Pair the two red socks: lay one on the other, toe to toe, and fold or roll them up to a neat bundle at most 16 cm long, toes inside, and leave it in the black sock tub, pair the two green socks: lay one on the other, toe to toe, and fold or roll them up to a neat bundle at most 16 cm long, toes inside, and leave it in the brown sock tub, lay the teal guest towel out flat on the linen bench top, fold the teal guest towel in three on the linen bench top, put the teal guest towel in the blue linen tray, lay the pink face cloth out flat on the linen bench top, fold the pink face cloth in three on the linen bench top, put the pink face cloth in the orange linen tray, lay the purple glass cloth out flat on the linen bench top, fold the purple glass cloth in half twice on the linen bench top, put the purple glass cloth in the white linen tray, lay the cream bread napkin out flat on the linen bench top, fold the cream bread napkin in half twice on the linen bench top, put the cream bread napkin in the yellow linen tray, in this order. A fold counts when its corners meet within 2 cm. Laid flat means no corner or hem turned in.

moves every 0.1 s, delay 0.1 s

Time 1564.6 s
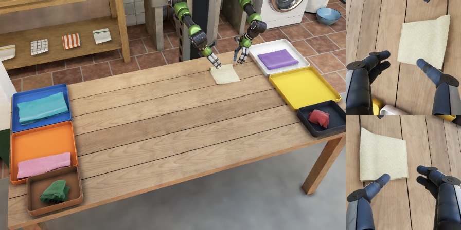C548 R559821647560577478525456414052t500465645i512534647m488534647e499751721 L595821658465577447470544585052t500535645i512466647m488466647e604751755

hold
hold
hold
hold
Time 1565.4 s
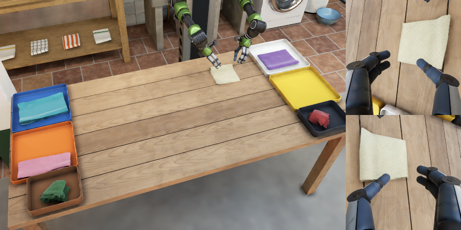C548 R559820647560577478525456414052t500465645i512534647m488534647e498751722 L595821658465577447470544584052t500535645i512466647m488466647e604751756

R501501506 L495501503
R502504511 L491504506
R504509517 L485508509
R506513521 L482513511
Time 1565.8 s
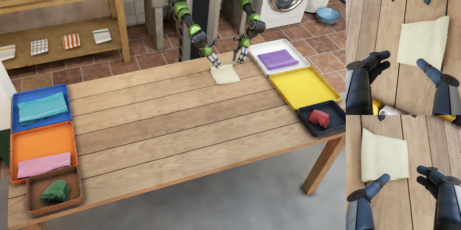C548 R559821648560577478525456414052t500465645i512534647m488534647e498751723 L593821659465577447470545584052t500535645i512466647m488466647e603751756

R506518522 L482517512
R504521520 L484521511
R502524515 L489525509
R500526510 L493527507
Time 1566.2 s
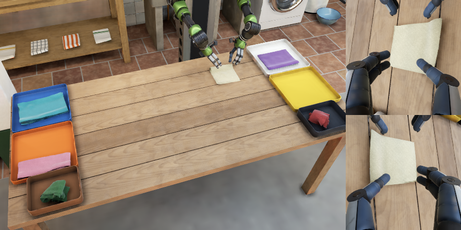C548 R561827655560577478525456414052t500465645i512534647m488534647e496751726 L587827662465577447470545584052t500535645i512466647m488466647e603751759

R500523506 L497523504
R500517503 L498518503
R500510502
hold
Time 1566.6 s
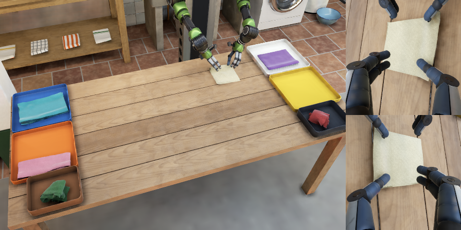C548 R561834656560577478525456414052t500465645i512534647m488534647e496751726 L586834663465577447470544584052t500535645i512466647m488466647e603751758

hold
L500500501
hold
hold
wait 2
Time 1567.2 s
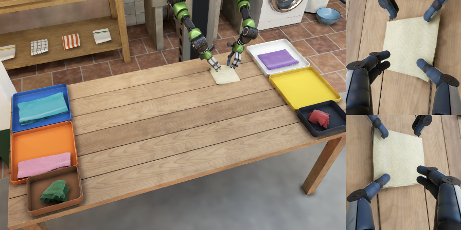C548 R561835657560577478525456414052t500465645i512534647m488534647e497751725 L586835663465577447470544584052t500535645i512466647m488466647e604751757

R500500500
L500500500
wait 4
R500502501 L500502501
R499504502 L500504502
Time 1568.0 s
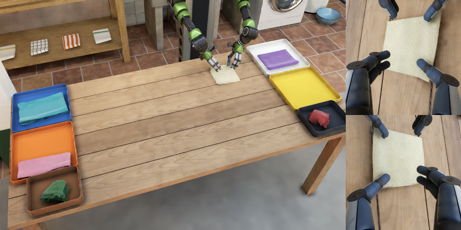C548 R561835656560577478525456414052t500465645i512534647m488534647e497751725 L586835663465577447470544584052t500535645i512466647m488466647e604751757

R499506503 L499506503
R499506503 L499506503
R499505504 L498505504
R499504504 L498504504
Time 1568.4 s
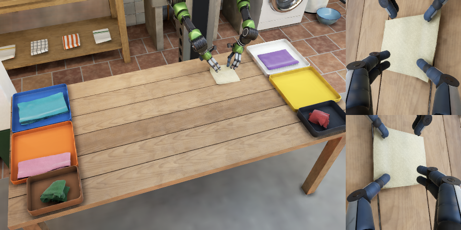C548 R561837657560577478525456414052t500465645i512534647m488534647e497751725 L586837664465577447470544584052t500535645i512466647m488466647e604751757

R499503505 L498503506
R499502506 L499502506
R498501506 L499502506
R498500506 L498501505
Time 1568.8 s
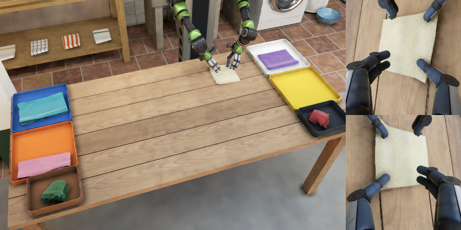C548 R561838658560577478525456414052t500465645i512534647m488534647e497751725 L586838665465577447470544584052t500535645i512466647m488466647e604751758

hold
R499500503
hold
hold
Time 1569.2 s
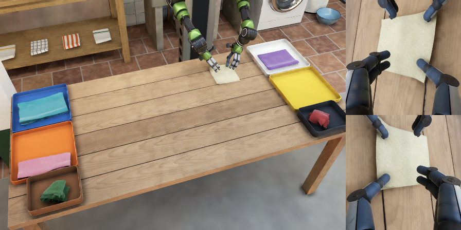C548 R560838659560577478525456414052t500465645i512534647m488534647e496751726 L585839666465577447470544584052t500535645i512466647m488466647e603751758

hold
R500501501 L500500501
R499503502 L500501502
R499503503 L500502503
R499502503 L499502504
R499502504 L499502504
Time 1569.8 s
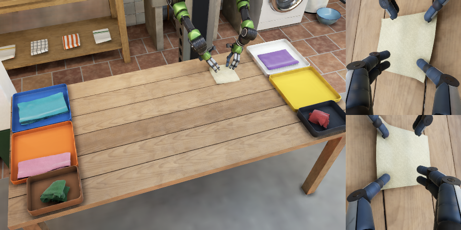C548 R560839660560577478525456414052t500465645i512534647m488534647e496751726 L585839666465577447470544584052t500535645i512466647m488466647e603751759

R499501504 L498501505
R498501505 L498501505
R498500505 L498500505
R498500505 L499500505
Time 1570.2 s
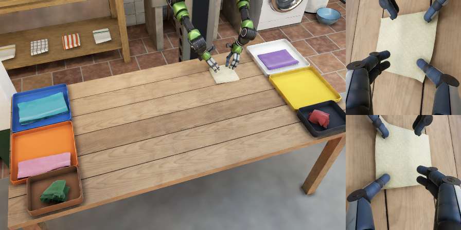C548 R560840661560577478525456414052t500465645i512534647m488534647e496751727 L585840667465577447470544584052t500535645i512466647m488466647e603751759

R499500504 L499500505
hold
hold
hold
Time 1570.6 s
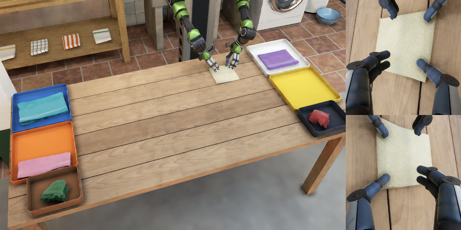C548 R559840662560577478525456414052t500465645i512534647m488534647e495751728 L585840669465577447470544584052t500535645i512466647m488466647e603751760

hold
R499492502 L500492501t500508500i500492500m500492500
R499484502 L500484501t500510500i500490500m500490500
R499477502499500500500 L500478500500502499500
R499475501498500500500 L499478500500505497500
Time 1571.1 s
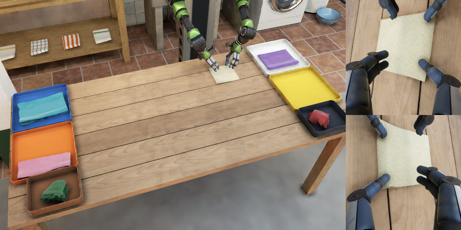C548 R559838662560577478525456414052t500465645i512534647m488534647e495751729 L585838669465577447470544584063t500541646i512461647m488461647e603751761

R497478500498500499500 L499484500500510494500
R496484498497500499500 L499491499501514491500
R493489497497500499500 L498496497501516490500
R491491495497500499500 L498498496501517489500
